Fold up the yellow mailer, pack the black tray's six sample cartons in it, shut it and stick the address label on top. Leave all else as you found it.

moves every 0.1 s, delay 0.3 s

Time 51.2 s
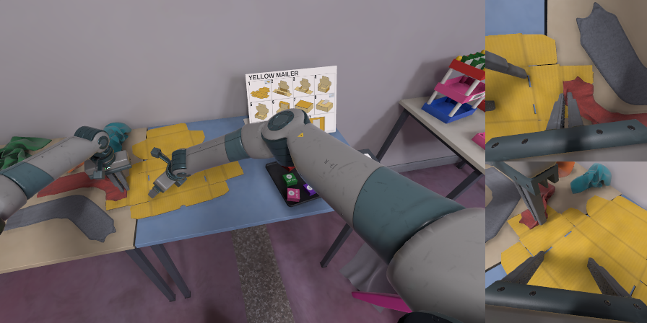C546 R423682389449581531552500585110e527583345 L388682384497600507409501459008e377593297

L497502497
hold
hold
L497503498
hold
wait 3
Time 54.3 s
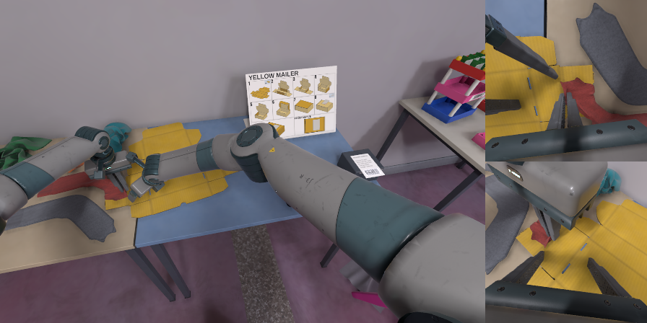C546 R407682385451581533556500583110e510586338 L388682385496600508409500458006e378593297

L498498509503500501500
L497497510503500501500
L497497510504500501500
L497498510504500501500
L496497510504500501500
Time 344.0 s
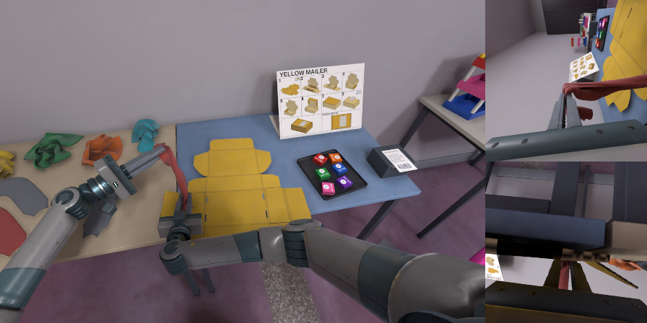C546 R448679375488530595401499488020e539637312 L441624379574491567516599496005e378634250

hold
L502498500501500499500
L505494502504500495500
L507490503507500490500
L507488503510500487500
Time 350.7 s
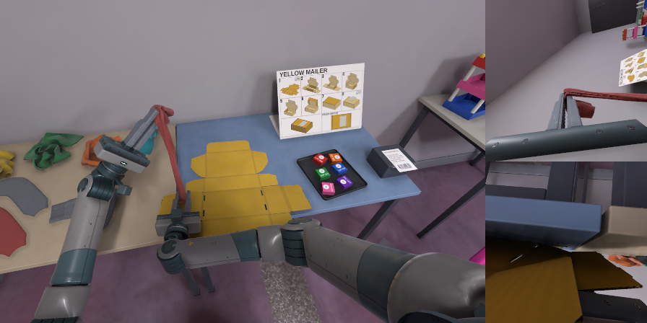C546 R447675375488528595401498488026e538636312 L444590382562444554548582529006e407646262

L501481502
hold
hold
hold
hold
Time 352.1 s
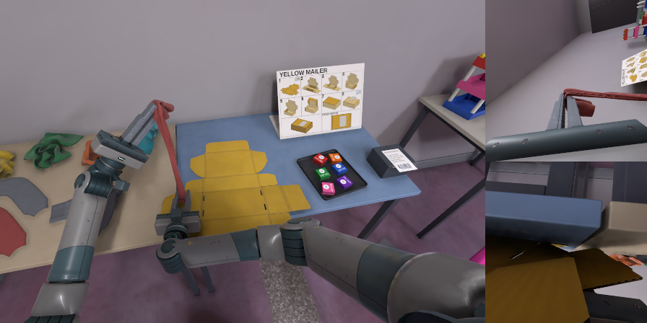C546 R447674376488528595401499488026e538636312 L444587383563444554548583529007e406645263

L502475502504500491500
L502475502504500492500
L502475503504500492500
L502479503503500493500
L502481502502500494500
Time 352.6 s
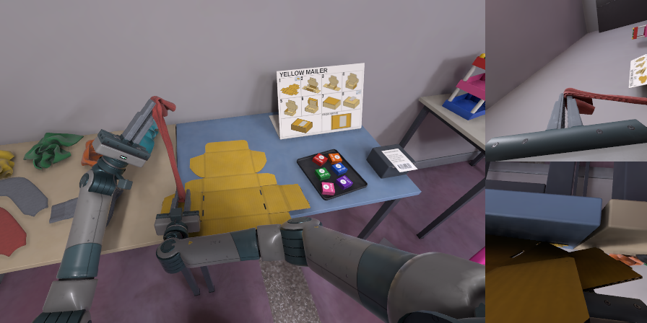C546 R447674376488528595401499488027e538636312 L444584383559437551554577533006e412646265

hold
hold
L502484502
hold
hold
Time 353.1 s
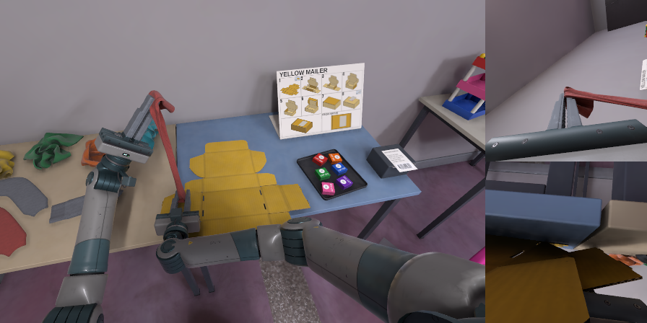C546 R447674376488528595401499488027e538636312 L444581383556433548558573536005e415646267

hold
hold
hold
hold
hold
hold
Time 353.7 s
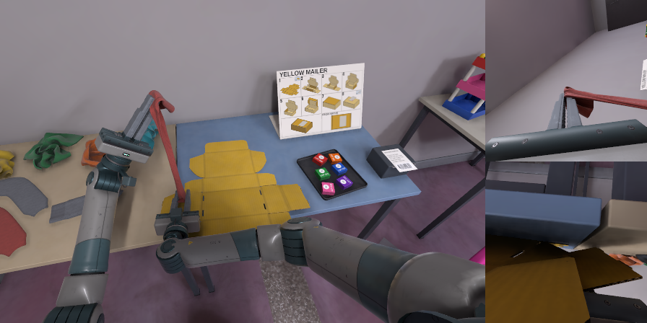C546 R447674376488528595401499488027e538636312 L444581383556432548558573536005e415646267

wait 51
R505516495 L502483502
R505514495 L502481502
R505512496 L502479502
R506511496 L503478502
R506511496 L503478502
R506511496 L502479502
R505512496 L502479502
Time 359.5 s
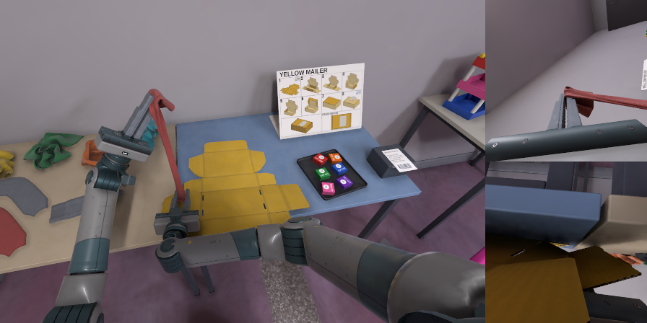C546 R447672376488528595401499488027e538636313 L444580383556432548558573536005e415646268

R505512496 L501480502
R505511496 L502480502
R505511496 L502480502
hold
hold
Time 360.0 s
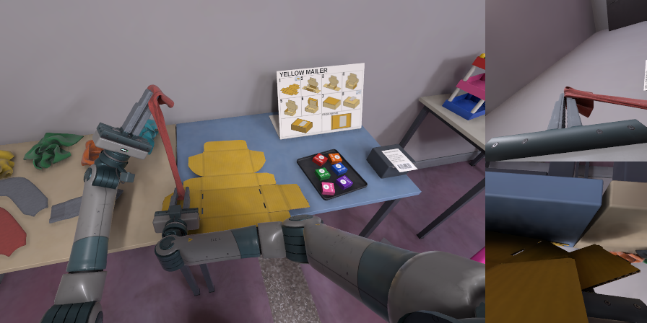C546 R447670376488528595401499488027e538635314 L444577383556432548558573536005e414646268

L502485501
hold
hold
R505517495
hold
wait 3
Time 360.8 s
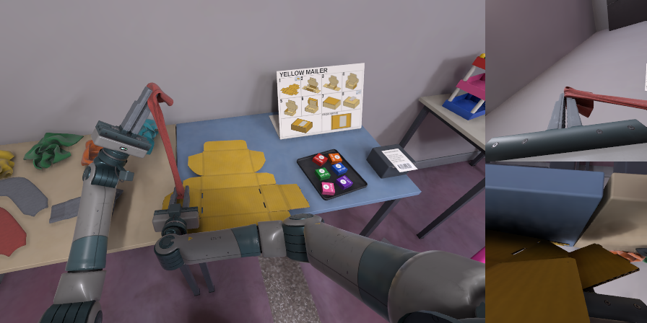C546 R447669376488528595401499488027e539635314 L444576383556432548558573536005e414645268

hold
R505518496 L503499500498500499500
R505519496 L504512499496499501500
R504519496 L503523498495499502500
R504517496 L503526498495499503500
R503514496 L503530498495500504500
R503512497 L503533499495500505500
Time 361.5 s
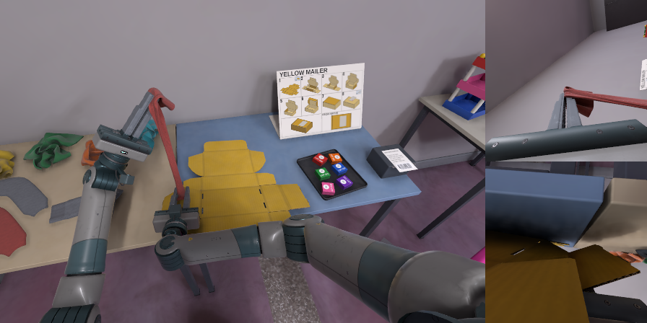C546 R447670376488528595401499488027e539635314 L444580382557434550556575534005e414646267

L503535498494500505500
R502507498 L503536497494499506500
R502505498 L503537496495499506500
R501498499500500500500 L503491501500500499500
L503478502
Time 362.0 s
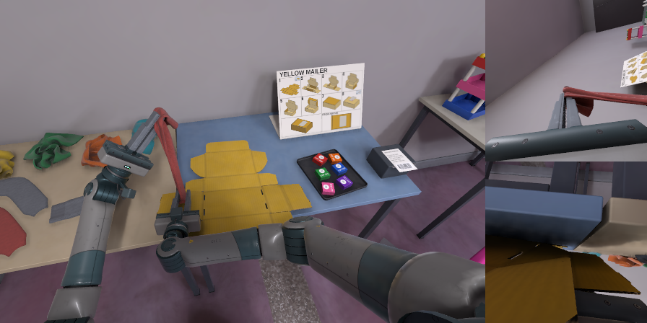C546 R447674375488530595401499488026e539636313 L445596381561443555550582529004e412649260

hold
hold
hold
hold
R501502499 L501504498500500501500
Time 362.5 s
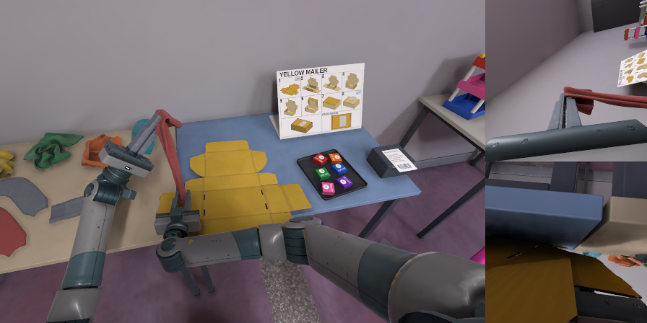C546 R447673375488530595401499488026e539636313 L445595382561443555551581529004e413648260

R501506498499500499500 L501537495496500506500e492502488
R501510496 L500571492493499511500e489505478
R501509496 L499582490492499511500e490505478
R501505498500500499500 L500563491494500509500e493503485
L501535494495500506500e495500493
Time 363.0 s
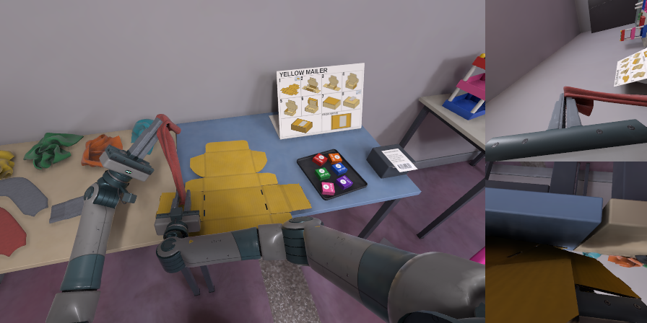C546 R447675375488530595401499488026e538636313 L445602381563446556547584527004e412649259

L502514498e497499498
L502504499
hold
hold
hold
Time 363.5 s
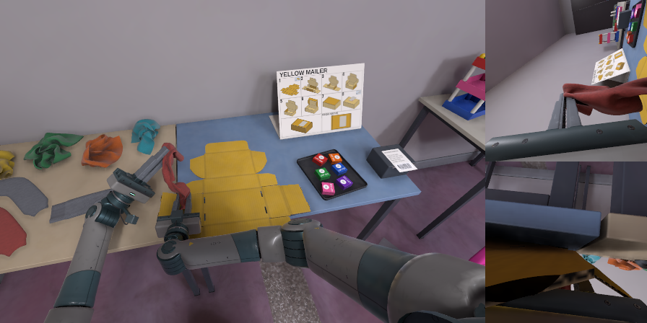C546 R447677374489531594401501488026e538637312 L445623379567457561539590520004e409650252

L501499499
hold
L500500499
R500499499
hold
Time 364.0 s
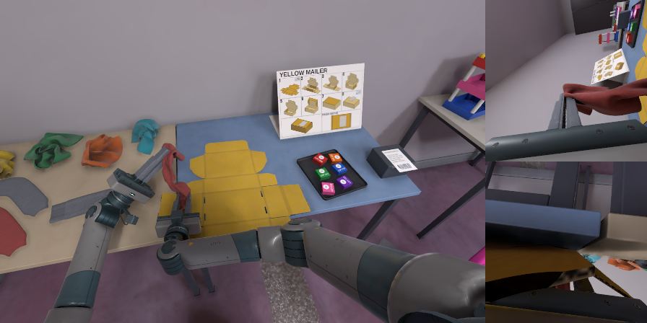C546 R447677374489531594401501488026e538637312 L445623379567458561539590520004e409650252

hold
hold
hold
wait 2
R501498500500500500519 L501499500500500501500
L497501502498499503500
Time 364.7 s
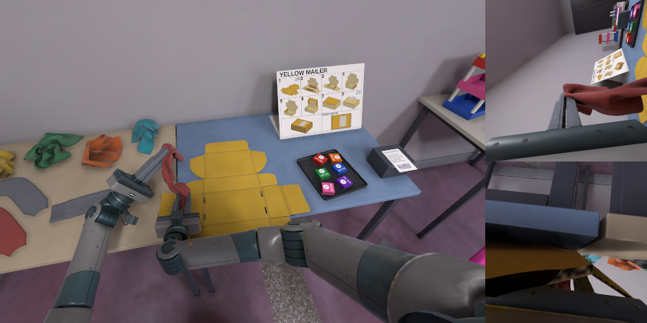C546 R447677374489531594401501488026e538637312 L444623379567458561539590520004e409650252

R501498499500500500530 L491504506494497506500
R503497493 L480508513487494511500
R505494487500500500540 L470511519480492515500
R507491478500500500540 L461515525475489519500
R510489473499500500530 L457517527473488521500
R513491469498499500500 L458519526475488522500
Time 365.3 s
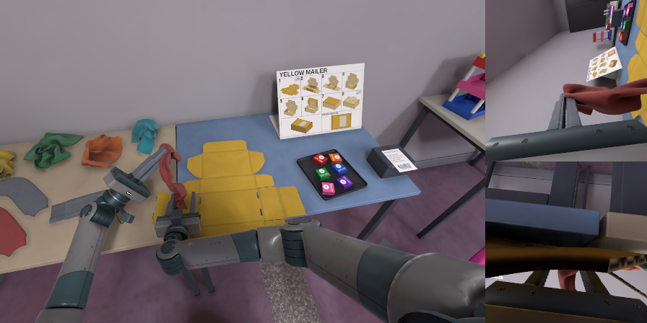C546 R448676373489531594401501488075e539637311 L440626382568470567530595512004e398646250

R517494468498499500500 L461518524477490522500e423418525
R520496467497499500500 L465521520480493525500
R521496465497499500500 L469527517482496530500
R520497468497499500500 L473534513484500535500
R516497474498499500500 L477537512485503538500
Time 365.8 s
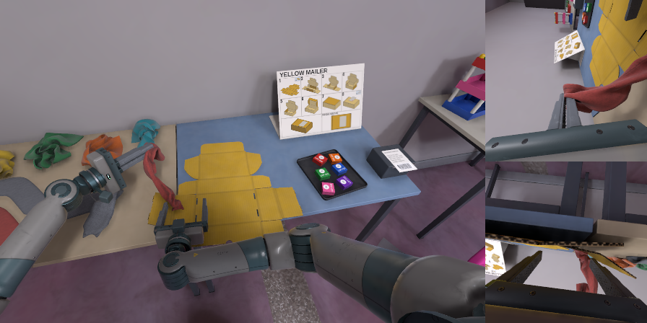C546 R452673363488533594401501487120e545639310 L424633393559513580503598481004e370625255

R511498483498500500500 L480538511486504539500
L481537511487504539500
L481537511487504540500
R501499499 L480536511487505540500
L481534510488505539500e529488545
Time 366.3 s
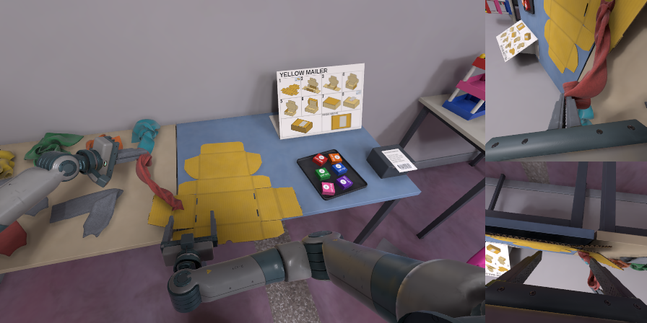C546 R460672350486538592401500485120e552643306 L412650400537561570451577459004e362601273

L482533510488505537500
L486528508490504532500
L491521505492503524500
L495512502495502515500
hold
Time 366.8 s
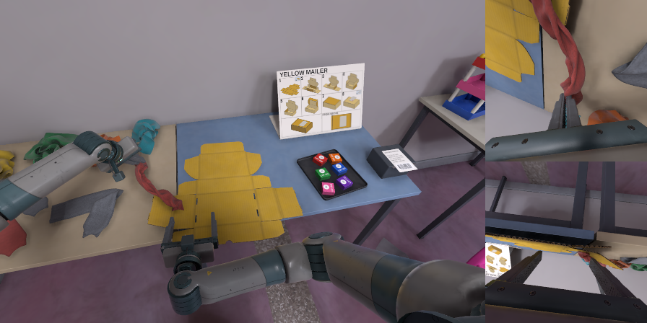C546 R460672349487538592401500485120e552643306 L402666405499584554416529454004e373597291

L500501499
L502500499
hold
hold
hold
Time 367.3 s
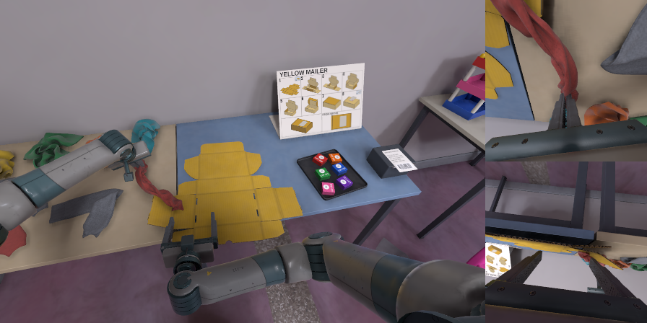C546 R460672349487538592401500485120e552643306 L400671406485585550412511454004e378597295

hold
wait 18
R495502497 L498499499
R489505496500501500500 L495499499
R485508495501502500500 L492498499
R485510495e478501494 L491497499
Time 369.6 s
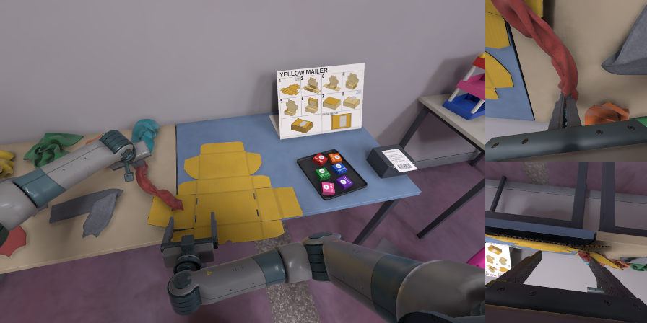C546 R460672349487538592401500485120e551643306 L400671406485586550412511454004e378597295

R489512495500501499500 L491497499
R495513497 L492498499
R499513499 L493498499
R501513499 L493498499
R501511500 L492498500
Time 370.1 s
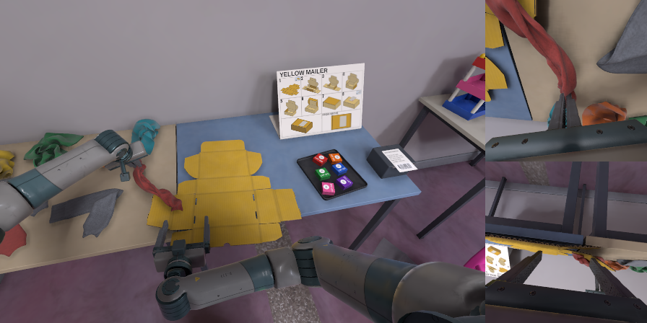C546 R454677347489537592401501488120e544644303 L396671406485586549412511454004e377596294

R502510499 L492498500
L494498500
L498499499500500501500
hold
R502507499498500500500
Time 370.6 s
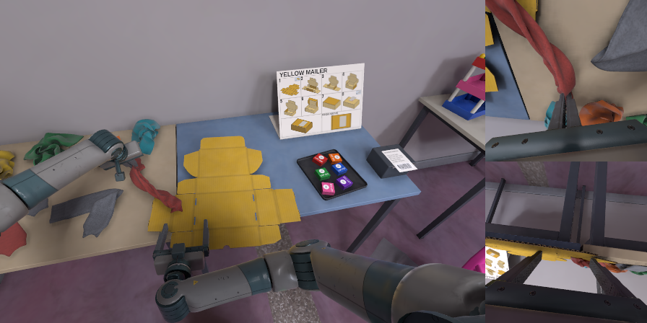C546 R453681348489536593401500488120e543645302 L392671406485586550412511454004e375596293

L501499500
hold
hold
hold
L497495505
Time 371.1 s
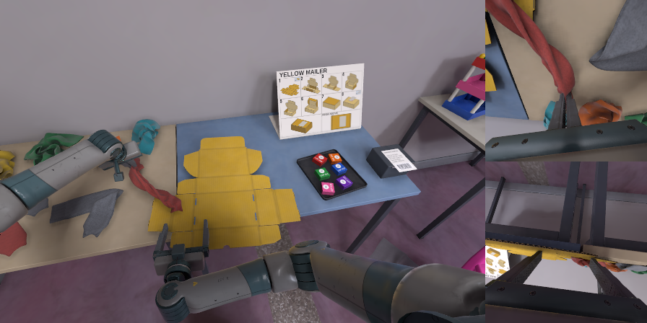C546 R453681348489535593401500488120e543645302 L392671406484585550412510454004e375596294

L494491510501500500500
L491490513
L489492513
L488494512
L489495510
L489496510
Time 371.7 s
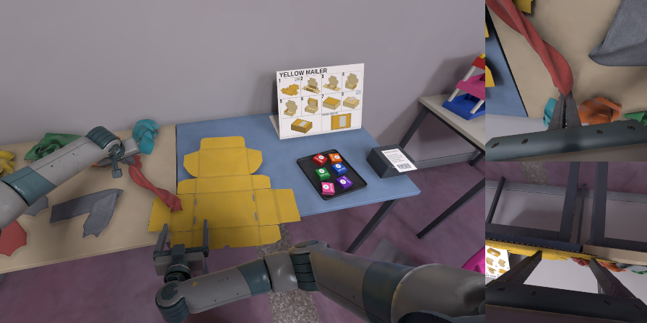C546 R453681348489535593401500488120e543645302 L390669409485585550412511455004e376595295

L489496510e506493509
L488496511
L488495511
hold
L497497504
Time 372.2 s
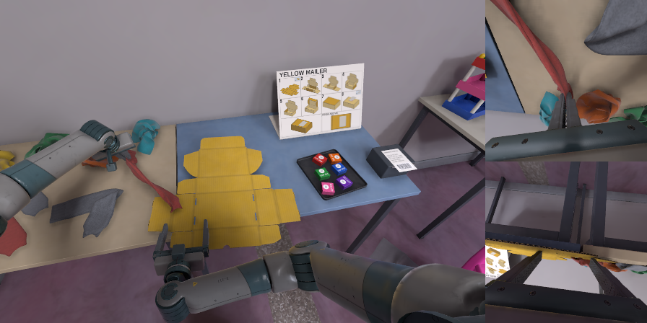C546 R453681348489535593401500488120e543645302 L385667414485585550412511455004e378593298

L499498501
hold
hold
hold
hold
